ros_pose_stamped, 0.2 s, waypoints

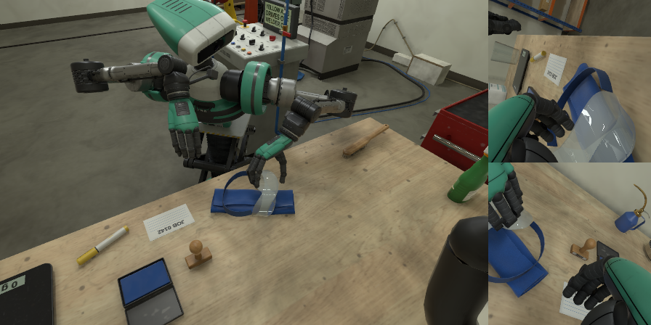R 456 108 153, 0 -1 -100, 85 53 0, 46, tips 15 16 125, 21 77 125, 4 77 125, -12 78 122, -28 80 109. L 457 330 77, 41 17 -90, -38 93 0, 61, tips 15 -9 125, 21 -85 125, 4 -85 126, -13 -86 122, -28 -87 109. Camera 991 409 624, -72 -20 -67, -27 96 -1
right_pose: {position: {x: 0.4562, y: 0.1080, z: 0.1530}, orientation: {x: 0.483, y: 0.876, z: -0.003, w: 0.001}}
right_gripper: {position: 0.0458}
right_thumb: {thumb_x: 0.0150, thumb_y: 0.0163, thumb_z: 0.1246}
right_index: {index_x: 0.0211, index_y: 0.0770, index_z: 0.1255}
right_middle: {middle_x: 0.0036, middle_y: 0.0772, middle_z: 0.1250}
right_ring: {ring_x: -0.0123, ring_y: 0.0779, ring_z: 0.1216}
right_little: {little_x: -0.0276, little_y: 0.0796, little_z: 0.1089}
left_pose: {position: {x: 0.4565, y: 0.3298, z: 0.0765}, orientation: {x: -0.187, y: 0.956, z: 0.045, w: 0.222}}
left_gripper: {position: 0.0610}
left_thumb: {thumb_x: 0.0149, thumb_y: -0.0086, thumb_z: 0.1246}
left_index: {index_x: 0.0209, index_y: -0.0846, index_z: 0.1255}
left_middle: {middle_x: 0.0041, middle_y: -0.0845, middle_z: 0.1255}
left_ring: {ring_x: -0.0128, ring_y: -0.0856, ring_z: 0.1218}
left_little: {little_x: -0.0278, little_y: -0.0869, little_z: 0.1092}

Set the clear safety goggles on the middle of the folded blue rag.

right_pose: {position: {x: 0.4564, y: 0.1078, z: 0.1531}, orientation: {x: 0.483, y: 0.876, z: -0.002, w: 0.001}}
right_thumb: {thumb_x: 0.0151, thumb_y: 0.0161, thumb_z: 0.1246}
right_index: {index_x: 0.0211, index_y: 0.0772, index_z: 0.1255}
right_ring: {ring_x: -0.0122, ring_y: 0.0781, ring_z: 0.1217}
right_little: {little_x: -0.0276, little_y: 0.0798, little_z: 0.1089}
left_pose: {position: {x: 0.4548, y: 0.3337, z: 0.1081}, orientation: {x: -0.188, y: 0.956, z: 0.045, w: 0.222}}
left_gripper: {position: 0.0662}
left_thumb: {thumb_x: 0.0149, thumb_y: -0.0064, thumb_z: 0.1246}
left_index: {index_x: 0.0209, index_y: -0.0876, index_z: 0.1255}
left_middle: {middle_x: 0.0041, middle_y: -0.0877, middle_z: 0.1255}
left_ring: {ring_x: -0.0128, ring_y: -0.0886, ring_z: 0.1217}
left_little: {little_x: -0.0279, little_y: -0.0900, little_z: 0.1093}
